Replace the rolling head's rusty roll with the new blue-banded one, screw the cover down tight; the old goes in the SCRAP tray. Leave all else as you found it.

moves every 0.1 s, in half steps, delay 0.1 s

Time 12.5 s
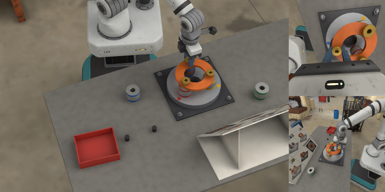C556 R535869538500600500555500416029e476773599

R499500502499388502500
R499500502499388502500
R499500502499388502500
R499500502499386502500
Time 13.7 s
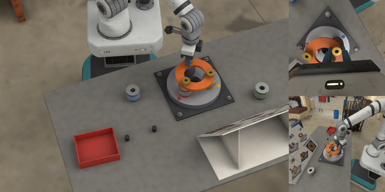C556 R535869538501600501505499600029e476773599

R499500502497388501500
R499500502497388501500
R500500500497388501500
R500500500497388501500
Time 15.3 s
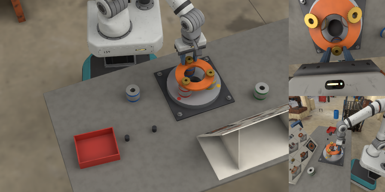C556 R535869538500600500406500466039e476773599

R500500500500526500500
R500500500500570500500
R500500500500600500500
R500500500500610500500
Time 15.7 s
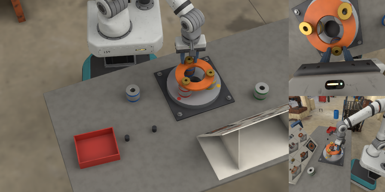C556 R535869538500600500400500509039e476773599

R500500500500612500500
R500500500500614500500
R500500500500614500500
R500498500500612500500
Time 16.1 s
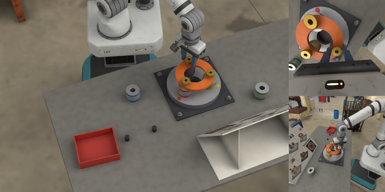C556 R535869538500600500440500580039e476773599

R500498500500612500500
R500500500500612500500
R500500500500612500500
R500500500500612500500
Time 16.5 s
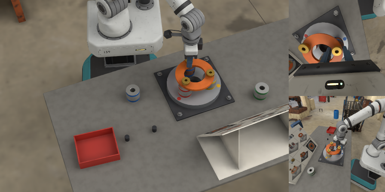C556 R535869538500600500529500596039e477773599

R499500502501612498500
R499500502501612498500
R500498500500612500500
R500500500500612500500
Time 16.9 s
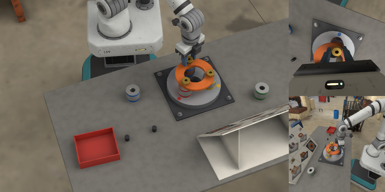C556 R535869538500600500586500552039e476773599

R500500500500612500500
R500500500500614500500
R500500500500614500500
R500500500500612500500
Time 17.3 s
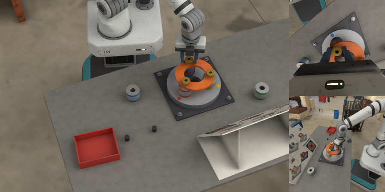C556 R535869538500600500596500470039e476773599

R500498500501612498500
R500500500499612497500
R500500500500612500500
R500500500500612500500
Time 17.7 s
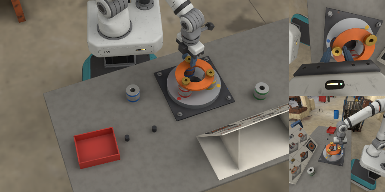C556 R535869538500600500542500409039e476773599

R500500500500588500500
R499498502500544500500
hold
hold
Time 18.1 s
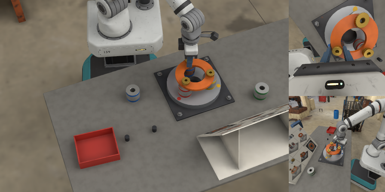C556 R535869538500600500503500400039e476773599

hold
R500500500500498500460
hold
hold
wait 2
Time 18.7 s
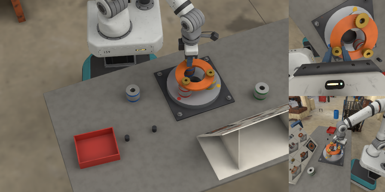C556 R535869538500600500504500400030e476773599

hold
R499500502500476500500
R499500502500432500500
R499500502500398500500
R499500502500388500500
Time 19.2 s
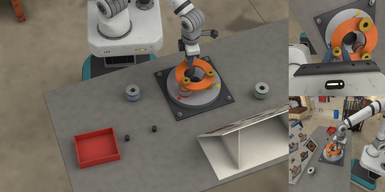C556 R535869538500600500536500407030e476773599

R499500502500386500500
R499500502500386500500
R499500502500386500500
R499500502499386502500
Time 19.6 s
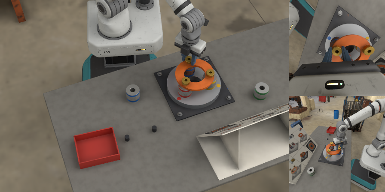C556 R535869538500600500593500464030e476773599

R499500502499386502500
R499500502500386500500
R499500502500386500500
R499500502499386502500
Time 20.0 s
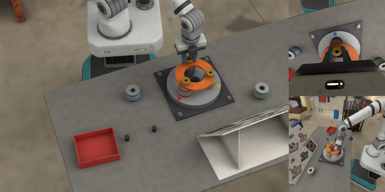C556 R535869538500600500584500554030e476773599

R499500502499386502500
R499500502499386502500
R499500502499386502500
R499500502499386502500
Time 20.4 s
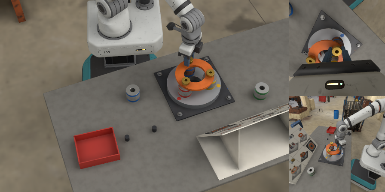C556 R535869538500600500526500597030e476773599

R500500500498386499500
R500500500498386499500
R500500500497388501500
R500500500497388501500
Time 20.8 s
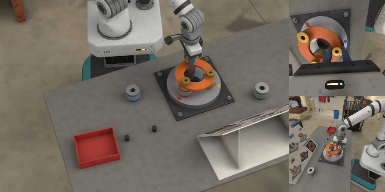C556 R535869538500600501445500584030e476773599

R499500502498388499500
R499500502500388500500
R499500502500388500500
R499500502500386500500
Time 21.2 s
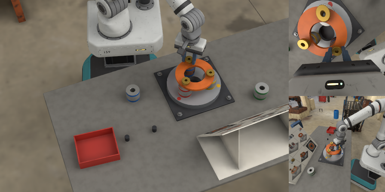C556 R535869538500600500400500506030e476773599

R499500502500412500500
R499500502500458500500
hold
R499500502500498500500
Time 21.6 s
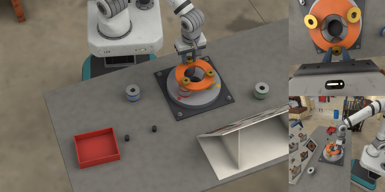C556 R535869538500600500406500466030e476773599

hold
hold
R499500502500502500514
R499500502500502500509
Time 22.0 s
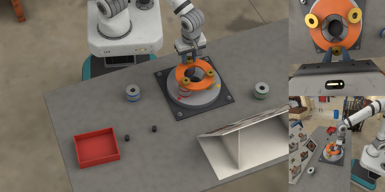C556 R535869538500600500406500465030e476773599

hold
hold
R501500498500526500500
R501500498500570500500
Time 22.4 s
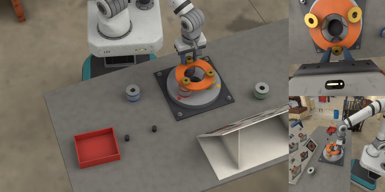C556 R535869538500600500404500473039e476773599

R500500500500600500500
R500498500500612500500
R500498500500612500500
R500500500500612500500
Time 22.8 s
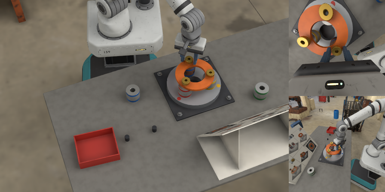C556 R535869538500600500413500549039e476773599

R500500500500612500500
R500500500500612500500
R500500500500612500500
R499500502500614500500
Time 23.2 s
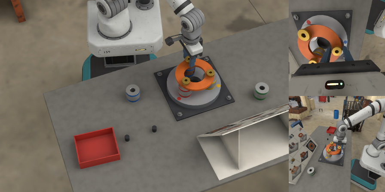C556 R535869538500600500477500597039e476773599

R499500502500614500500
R500500500501612498500
R500500500501612498500
R500498500500612500500
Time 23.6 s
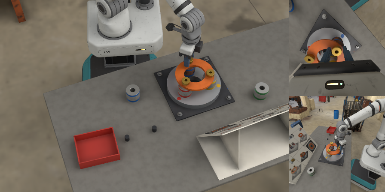C556 R535869538500600500558500582039e476773599

R500498500500612500500
R500500500500612500500
R500500500500612500500
R500500500500612500500
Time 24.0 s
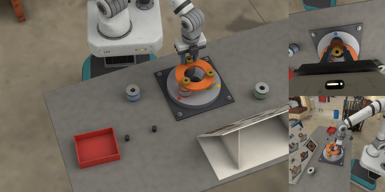C556 R535869538500600500599500512039e476773599

R500500500501612498500
R500500500501612498500
R500500500500614500500
R500500500500614500500
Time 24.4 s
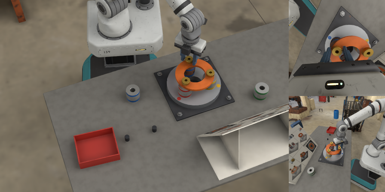C556 R535869538500600500568500427039e476773599

R500500500500612500500
R500498500500612500500
R500500500500586500500
R500500500498542499500
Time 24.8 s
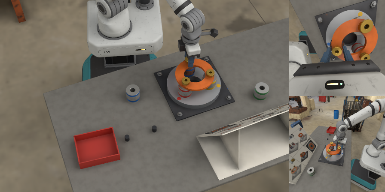C556 R535869538500600500509500400039e476773599

hold
hold
R500500500500500500500
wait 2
R500500500500500500461
hold
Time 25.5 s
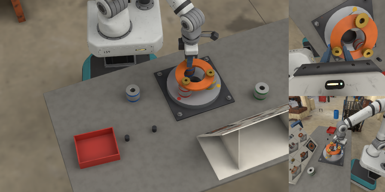C556 R535869538500600500504500400036e476773599

hold
hold
hold
hold
R499498502500474500500
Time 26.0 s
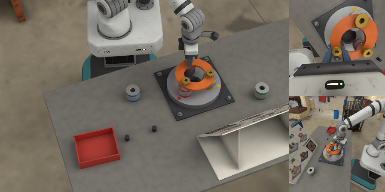C556 R535869538500600500503500400030e476773599

R499498502500430500500
R499498502502400501500
R499498502500390500500
R499498502500386500500
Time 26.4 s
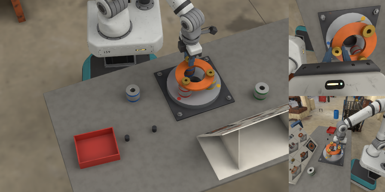C556 R535869538500600500554500416030e476773599

R500498500499386502500
R500498500499388502500
R500498500499388502500
R500498500500388500500
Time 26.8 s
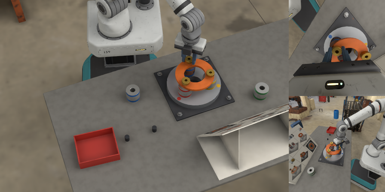C556 R535869538500600500599500484030e476773599

R500498500500388500500
R500498500499388502500
R500498500499388502500
R500498500499386502500
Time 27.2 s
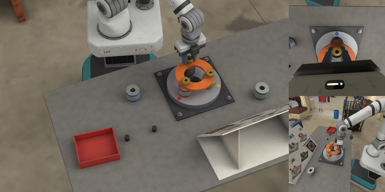C556 R535869538500600500578500563030e476773599

R500498500499386502500
R500498500499388502500
R500498500499388502500
R500498500498388499500
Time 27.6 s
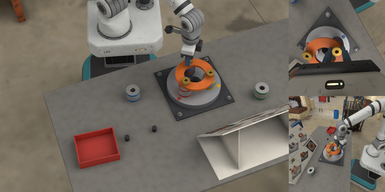C556 R535869538500600501505499600030e476773599

R500498500498388499500
R500498500498388499500
R500498500497386501500
R500498500497386501500
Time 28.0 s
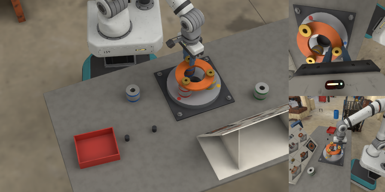C556 R535869538500600501430500571030e476773599

R499498502500388500500
R499498502500388500500
R499498502500388500500
R499498502500412500500
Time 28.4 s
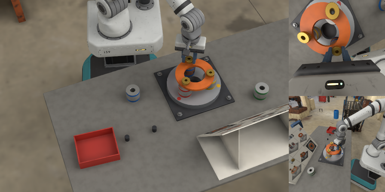C556 R535869538500600500400500495030e476773599

R499498502500456500500
hold
hold
R499500502500502500515
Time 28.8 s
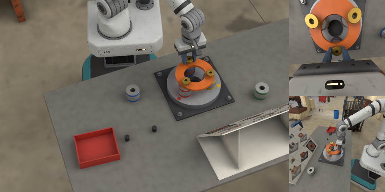C556 R535869538500600500406500466030e476773599

R499500502500502500509
hold
hold
R500498500500508500500
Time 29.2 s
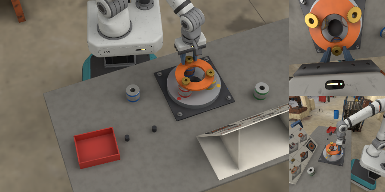C556 R535869538500600500406500466039e476773599

R500498500500546500500
R500500500500588500500
R500500500500608500500
R500500500501612498500
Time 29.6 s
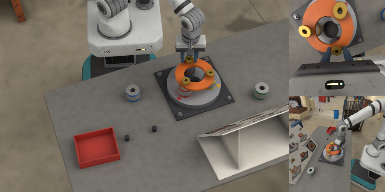C556 R535868538500600500404500529039e476773599

R500500500501612498500
R500500500500612500500
R500500500500614500500
R500500500500614500500
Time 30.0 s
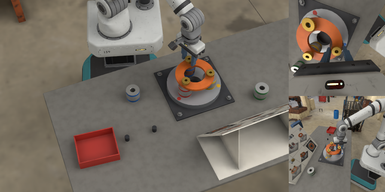C556 R535869538500600500449500586039e476773599

R500500500500612500500
R500500500500612500500
R500498500501612498500
R500498500501612498500
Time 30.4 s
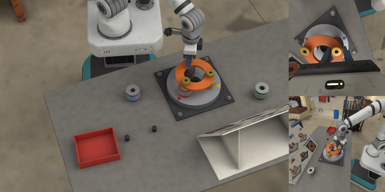C556 R535868538500600500529500596039e476773599

R500500500500612500500
R500500500500612500500
R500500500501612498500
R500500500501612498500
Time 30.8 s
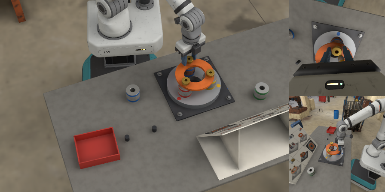C556 R535868538500600500591500542039e476773599

R500500500500612500500
R500500500500612500500
R500498500501614498500
R500498500501614498500
